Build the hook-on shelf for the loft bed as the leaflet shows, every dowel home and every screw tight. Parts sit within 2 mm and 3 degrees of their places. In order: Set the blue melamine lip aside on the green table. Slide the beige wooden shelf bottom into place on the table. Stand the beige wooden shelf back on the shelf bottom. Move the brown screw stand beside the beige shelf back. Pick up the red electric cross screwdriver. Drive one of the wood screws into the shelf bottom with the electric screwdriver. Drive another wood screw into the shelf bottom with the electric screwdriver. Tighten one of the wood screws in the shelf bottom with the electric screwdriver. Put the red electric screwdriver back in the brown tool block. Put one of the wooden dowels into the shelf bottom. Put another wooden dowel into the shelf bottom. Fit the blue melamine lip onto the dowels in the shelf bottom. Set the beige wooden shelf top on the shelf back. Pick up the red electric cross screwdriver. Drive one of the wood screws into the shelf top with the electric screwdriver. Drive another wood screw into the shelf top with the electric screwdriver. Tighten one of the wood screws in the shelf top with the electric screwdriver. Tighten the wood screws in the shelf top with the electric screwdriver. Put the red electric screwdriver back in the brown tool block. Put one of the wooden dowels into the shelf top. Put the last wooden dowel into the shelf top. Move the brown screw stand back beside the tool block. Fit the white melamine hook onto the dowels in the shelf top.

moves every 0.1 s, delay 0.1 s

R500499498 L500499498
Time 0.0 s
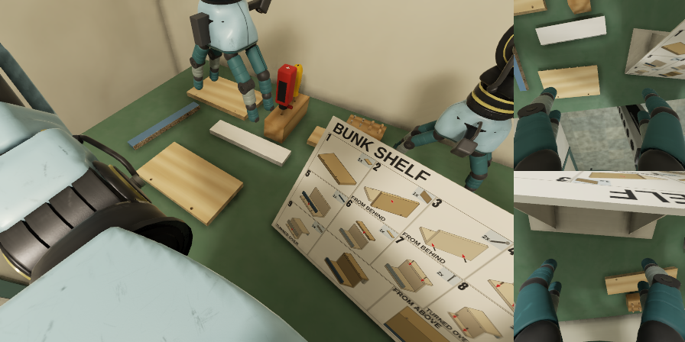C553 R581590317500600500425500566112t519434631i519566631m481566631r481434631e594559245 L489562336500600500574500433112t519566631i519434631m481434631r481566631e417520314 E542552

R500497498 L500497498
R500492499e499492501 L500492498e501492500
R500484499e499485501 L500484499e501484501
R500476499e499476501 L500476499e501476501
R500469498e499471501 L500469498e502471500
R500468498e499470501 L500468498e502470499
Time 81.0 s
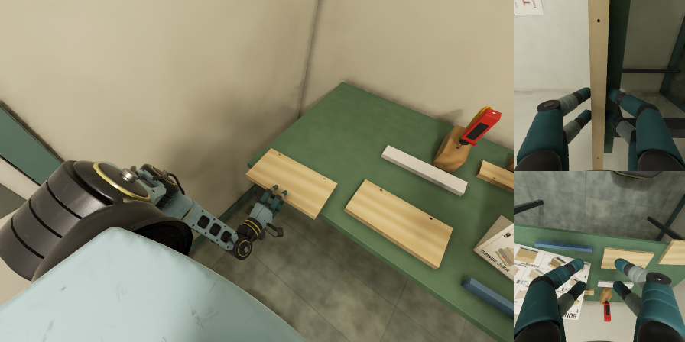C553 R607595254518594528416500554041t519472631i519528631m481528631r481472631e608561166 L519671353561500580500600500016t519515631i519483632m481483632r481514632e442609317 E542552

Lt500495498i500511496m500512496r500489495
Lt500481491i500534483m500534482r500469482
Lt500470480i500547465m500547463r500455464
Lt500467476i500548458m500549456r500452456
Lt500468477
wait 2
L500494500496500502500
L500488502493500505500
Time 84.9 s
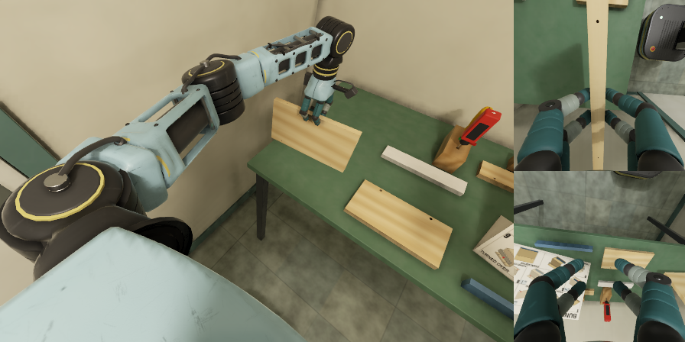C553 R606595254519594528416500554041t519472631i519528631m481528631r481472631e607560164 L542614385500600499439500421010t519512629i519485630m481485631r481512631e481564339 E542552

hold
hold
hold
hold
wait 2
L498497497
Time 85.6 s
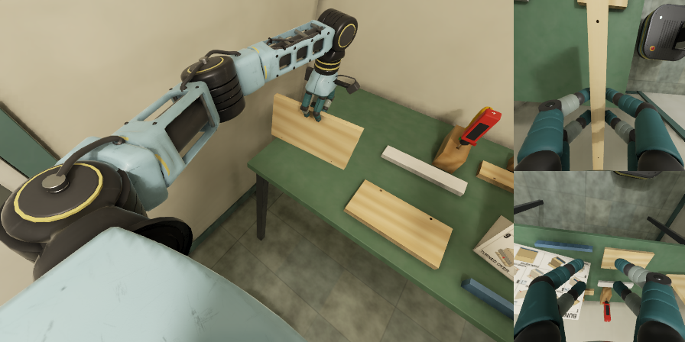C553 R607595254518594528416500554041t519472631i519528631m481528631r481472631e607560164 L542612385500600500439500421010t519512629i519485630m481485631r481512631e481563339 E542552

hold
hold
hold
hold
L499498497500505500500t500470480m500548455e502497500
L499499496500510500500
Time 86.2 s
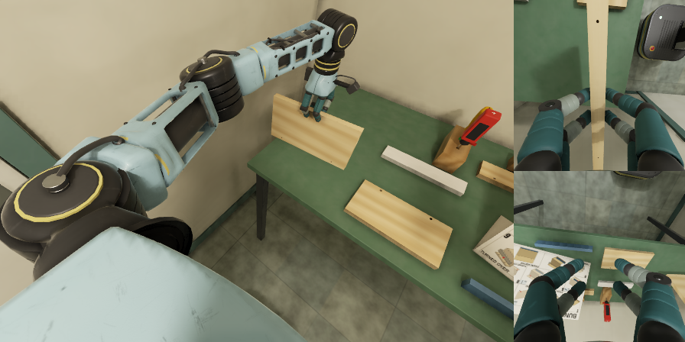C553 R607595254518594528416500554041t519472631i519528631m481528631r481472631e607560164 L542612385500600500439500421010t519512629i519485630m481485631r481512631e480563339 E542552

L499499494500516500500
L499499492500520500500
L500499491500523500500
L500499491500525500500
L500499491500525500500
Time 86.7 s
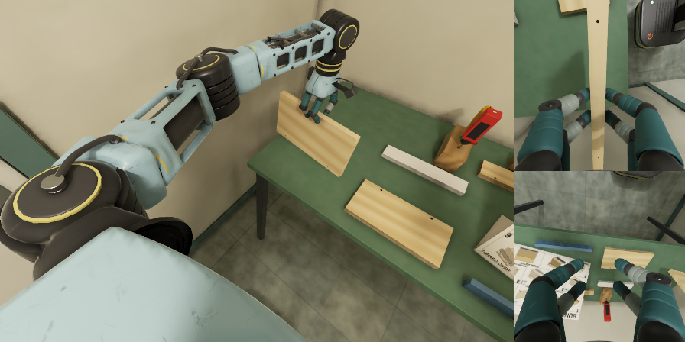C553 R607594254518594528416500554041t519472631i519528631m481528631r481472631e607560165 L542611383500600500421500439010t519512629i519485630m481485631r481512631e479562339 E542552

L500499492499525500500
L500499491499525500500
L500499491499525500500
L500500491500525500500e498498500
L500500491500525500500
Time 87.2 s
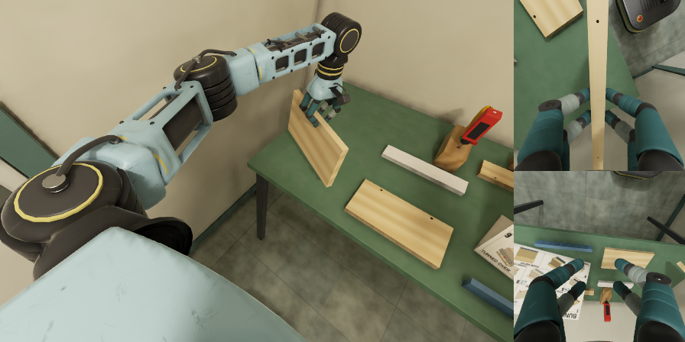C553 R607594254518594528416500554041t519472631i519528631m481528631r481472631e607560165 L543612380499600499404499471010t519512629i519485630m481485631r481512631e477563340 E542552

L500500491500525500500
L500499491500525500500
L499499491500525500500
L499499491500525500500
L499500490500525500500
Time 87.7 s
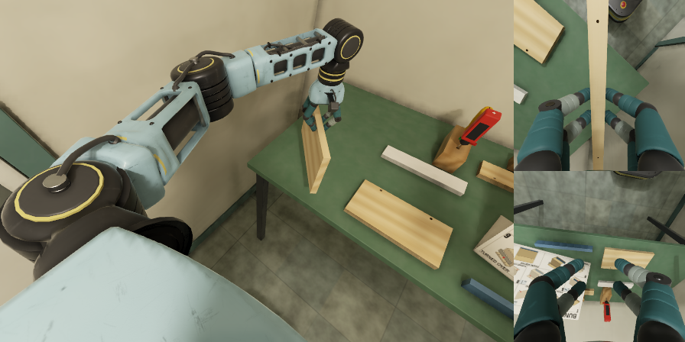C553 R607595254518594528416500554041t519472631i519528631m481528631r481472631e607560165 L543614376499600500400499508010t519512629i519485630m481485631r481512631e476564340 E542552

L500500489500525500500
L500500488499525500500
L500500487499524500500
L501500486499524500500
L501501485500525500500
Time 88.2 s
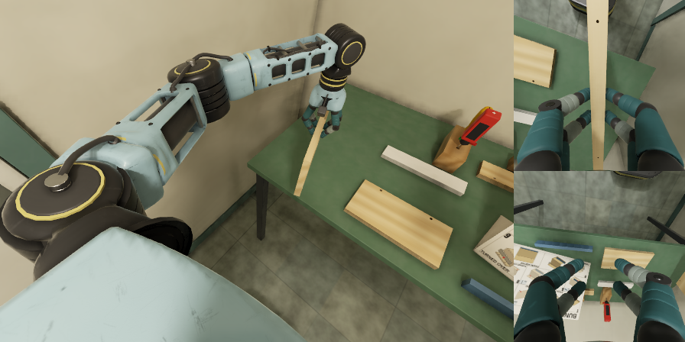C553 R607595254518594528416500554041t519472631i519528631m481528631r481472631e607560165 L544615372499600499410499543010t519512629i519485630m481485631r481512631e474565340 E542552

L501501483500525500500e497499501
L501501483500525500500
L501501482499525500500
L501501482499525500500
L501501481499525500500t499470481r500453455
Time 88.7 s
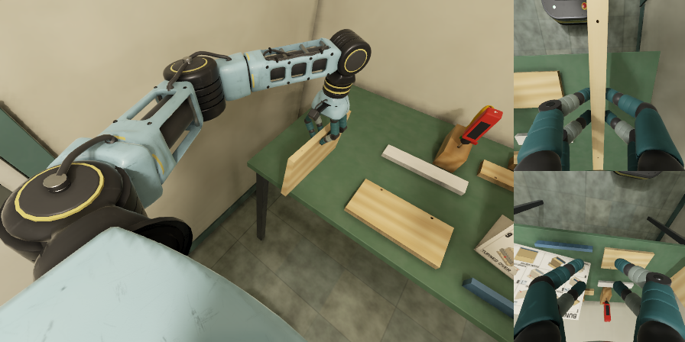C553 R607594254518594528416500554041t519472631i519528631m481528631r481472631e607560165 L545615365499600500431499572010t519512629i519485630m481485631r481512631e472564341 E542552

L501501481500525500500
L501502480500525500500
L501502480499525500500
L501503479499525500500
L500502478499525500500
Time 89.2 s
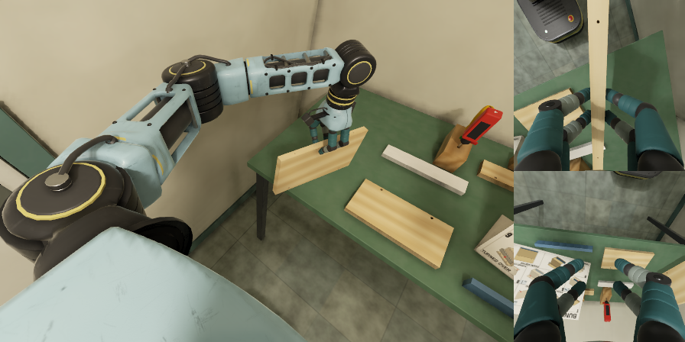C553 R607594254518594528416500554041t519472631i519528631m481528631r481472631e607560165 L546617358498600500462500592010t518512629i519485630m481485631r481512631e471565341 E542552

L500503477500525500500
L500502477499524500500e499499500
L501502477499524500500
L502501476499525500500
L503502476500525499500
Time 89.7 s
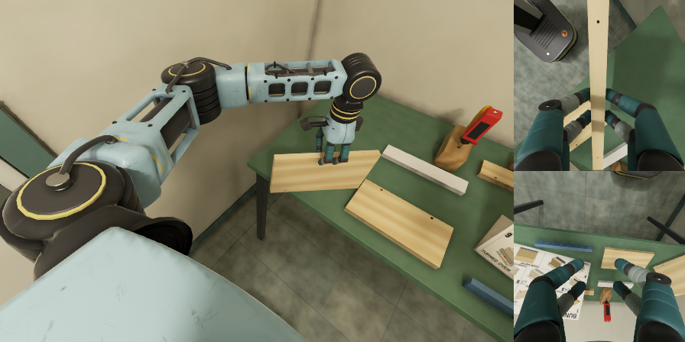C553 R607594254518594528416500554041t519472631i519528631m481528631r481472631e607560165 L546619348498600500497500600010t518512629i519485630m481485631r481512631e470566341 E542552

L502502476500525499500
L501503475499525500500
L501503473499525500500
L501504472499525500500
L502503471499525500500
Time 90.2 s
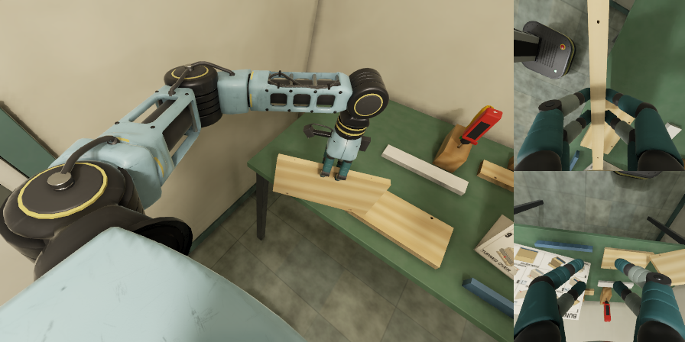C553 R607594254518594528416500554041t519472631i519528631m481528631r481472631e607560165 L548621338498600500533501594010t518512629i519485630m481485631r481512631e471567341 E542552

L502503471499525500500
L502503470499525500500
L502504470500525500500
L502505470500525500500e509501497
L502505470499525500500
